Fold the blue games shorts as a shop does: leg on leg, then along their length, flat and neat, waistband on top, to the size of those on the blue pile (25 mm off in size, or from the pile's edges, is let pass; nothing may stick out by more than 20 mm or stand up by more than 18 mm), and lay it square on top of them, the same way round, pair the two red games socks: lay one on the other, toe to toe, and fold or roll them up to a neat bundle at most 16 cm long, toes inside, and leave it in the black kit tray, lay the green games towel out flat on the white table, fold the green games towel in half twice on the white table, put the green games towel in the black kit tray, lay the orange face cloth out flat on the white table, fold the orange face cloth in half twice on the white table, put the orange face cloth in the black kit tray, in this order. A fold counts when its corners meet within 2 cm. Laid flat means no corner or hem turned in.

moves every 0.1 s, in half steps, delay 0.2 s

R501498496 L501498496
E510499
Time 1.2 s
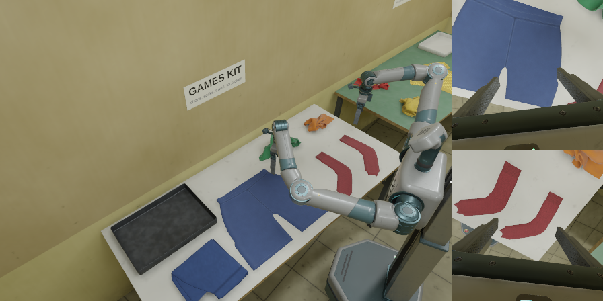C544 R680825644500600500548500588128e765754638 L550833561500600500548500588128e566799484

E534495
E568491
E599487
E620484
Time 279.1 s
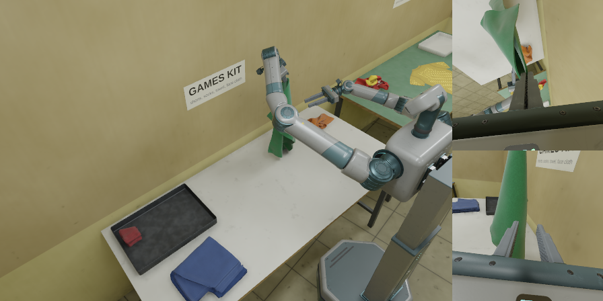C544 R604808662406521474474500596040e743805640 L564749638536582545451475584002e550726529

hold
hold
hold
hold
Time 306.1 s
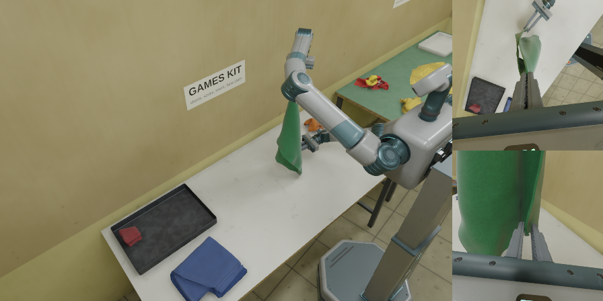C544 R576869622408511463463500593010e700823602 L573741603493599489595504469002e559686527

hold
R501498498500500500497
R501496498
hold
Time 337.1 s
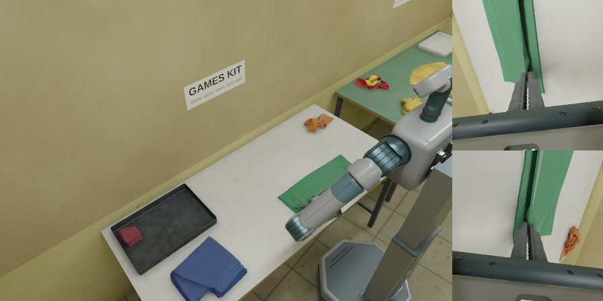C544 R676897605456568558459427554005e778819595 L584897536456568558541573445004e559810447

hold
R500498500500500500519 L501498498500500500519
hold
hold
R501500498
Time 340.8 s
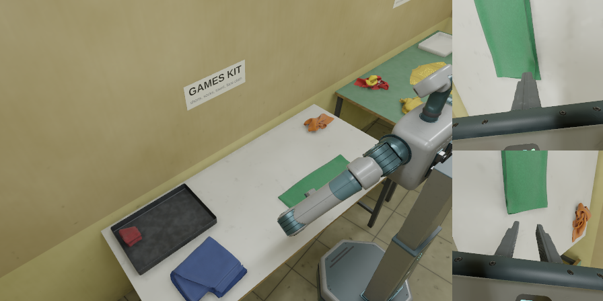C544 R693878609462578550473439574038e793801603 L583889531470587540552550431000e550799447

R539474555481522505500 L480512513476500482500e475476546
R540476556481526505500 L481518515476500482500e477478550
R541476559481530505500 L482520514476500482500e480482553
R541476561481532505500 L486524512476500482500
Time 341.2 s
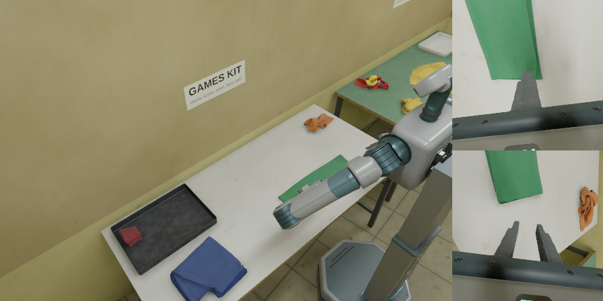C544 R699873619466583545484448584038e798790608 L580891533479594528556535425000e546795452

R541476561479532504500 L490522507478500483500
R540476566479532504500 L494520501482500487500
R540476566481532505500 L498518496489500492500
R541476569481532505500 L502516491
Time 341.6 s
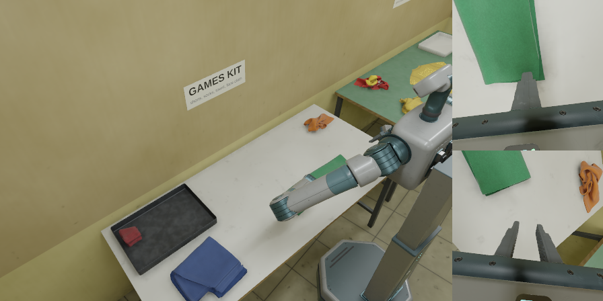C544 R707869631472587540504459591038e803776613 L577896535489599513559517421000e543792462

R543476573481530505500 L501514488
R544478574479530504500 L501512486
R541480574481530505500 L502510484
R540482570481530505500 L502508484
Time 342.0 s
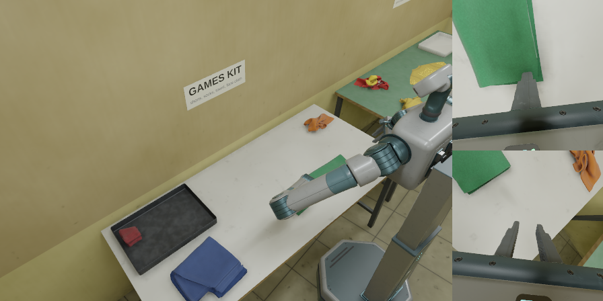C544 R713866641476590535520469593038e805768615 L577898534491599511559514421000e543793463

R534484564484526505500 L502504487
R526486548488520503500 L501502488
R517490533493514502500 L502502491
R509492517
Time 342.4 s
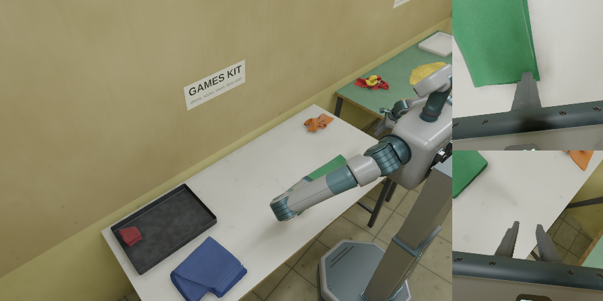C544 R720864653478593529536480591038e806760616 L578900532491599511559514421000e543793461

L501500496
hold
R501498498500500500500
hold
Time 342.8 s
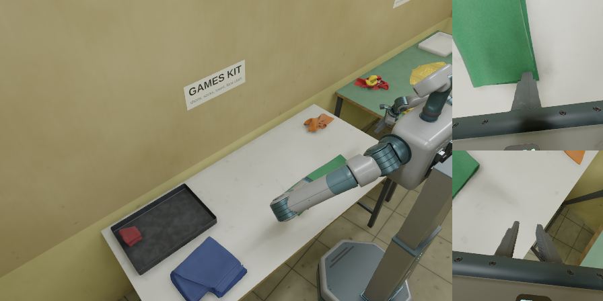C544 R721863657479594527540483590038e807758616 L578900531491599511559514421000e543793460

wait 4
R498498496
L500500497
hold
hold
hold
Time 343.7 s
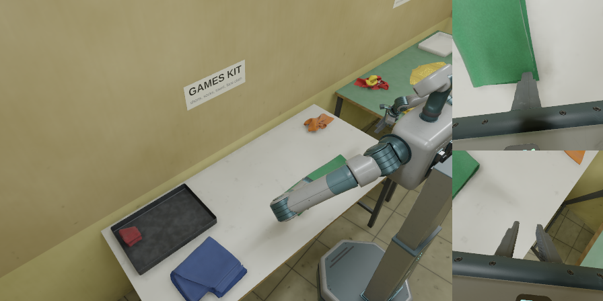C544 R721863657479594527540483590038e807758616 L578900531491599511559514421000e543793460

L501498496
L500500493
L503500490
L503500490
L503500490
L502502491
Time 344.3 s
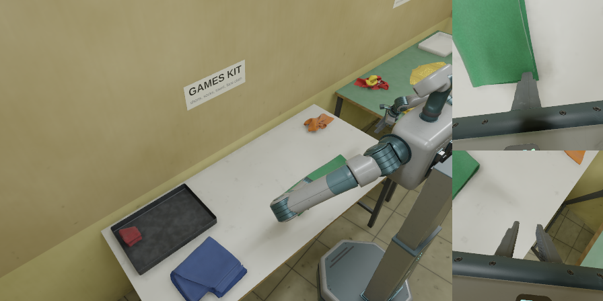C544 R721863657479594527540483590038e807758616 L578900530491599511559514421000e543793460

L501504496
L500504497
L500504497
hold
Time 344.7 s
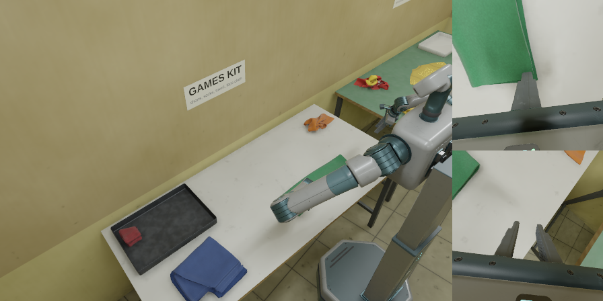C544 R721863657479594527540483590038e807758616 L578900529491599511559514421000e543793459

hold
L500502497
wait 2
L500498497
L500492497
L500478497
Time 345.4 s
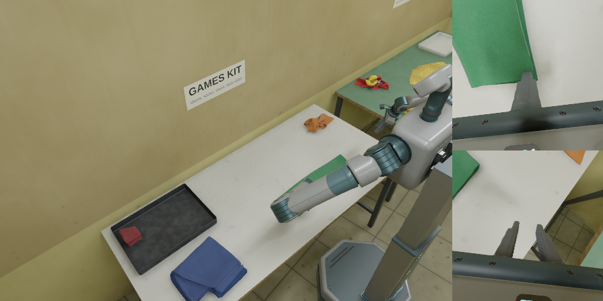C544 R721863657479594527540483590038e807758616 L578901529491599511559514421000e544793459

L501464498500498500500
L504448505500488497500
L509440512501480496500
L511444516501478496500
